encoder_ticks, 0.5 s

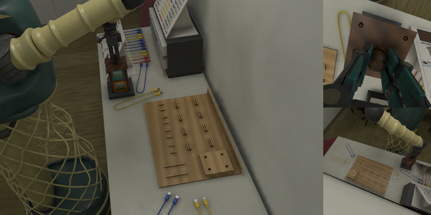R joints 114 5 58 119 -81 -53 -70, 494 147 1064, 0 0 -100, 11 99 0, 26. Torso joints 837. Base. Camera 367 -1327 2068, 17 70 -70, 96 -29 -5
3342,2110,2705,3406,1129,1441,1252,26,837,0,0,2048

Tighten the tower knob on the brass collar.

3389,2079,2665,3406,1167,1500,1929,0,837,0,0,2048
